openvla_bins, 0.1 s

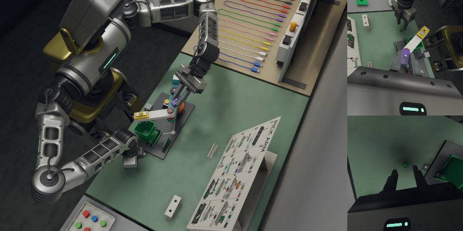R -147 188 1283, 7 53 85, -3 -85 53, 41. L 13 -57 1217, -51 75 42, -60 -66 46, 19. Base. Camera 1231, -7 -53 -85

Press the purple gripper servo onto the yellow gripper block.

128 128 128 128 128 128 95 113 129 124 129 136 140 1 128 128 128
